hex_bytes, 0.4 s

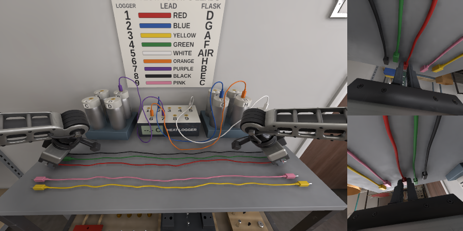R 359 370 309, 64 77 0, 0 0 100, 11. L -409 372 300, -64 77 -1, 2 0 -100, 11. Base. Head -3 31. Camera 1193, 0 52 85, 100 0 0

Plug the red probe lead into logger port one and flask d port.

75E8074C57D19B49ACFFF7577AE62681C9C7695FFF800800800800800
